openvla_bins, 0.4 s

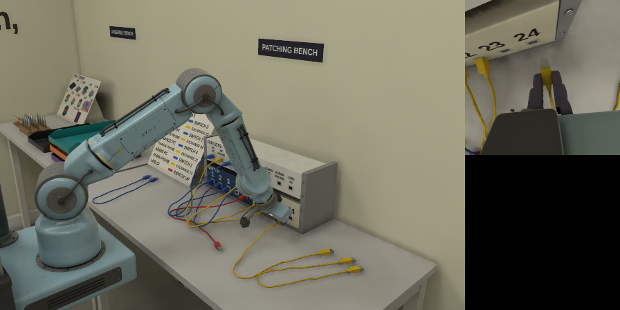R 145 204 1342, 45 67 59, 61 26 -75, 14. Base. Camera 1446, 0 -94 -33

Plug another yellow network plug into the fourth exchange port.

135 130 145 127 118 126 28 128 128 128
